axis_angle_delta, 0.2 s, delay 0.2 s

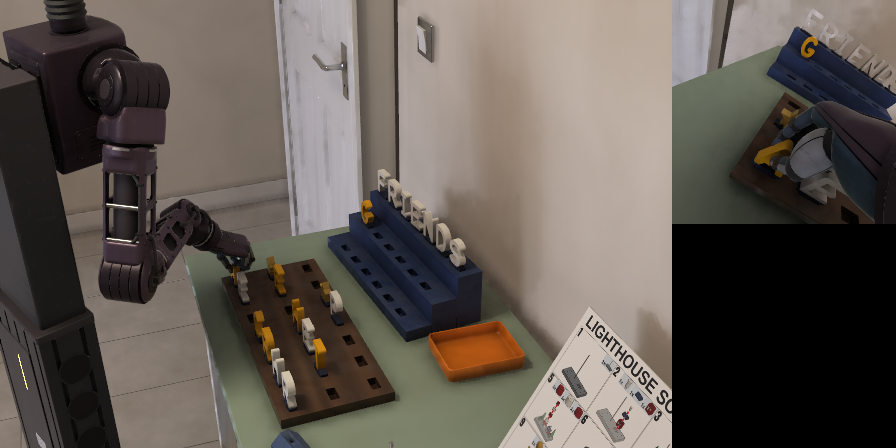R 304 -23 61, 12 18 -98, 93 -36 5, 6, tips 12 30 104, 19 49 105, 4 49 105, -8 34 51, -17 33 46. Base. Camera -541 -1447 1063, 54 69 -48, 77 -64 -4

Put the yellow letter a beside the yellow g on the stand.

position: -0.1 0.1 1.0; gripper: 0.0; thumb: 0.3 1.9 -0.8; index: -0.2 -1.1 -0.4; middle: 0.0 -1.0 -0.5; ring: 0.0 0.0 -0.2; little: 0.0 0.0 -0.2
base: 0.0 0.0 0.0
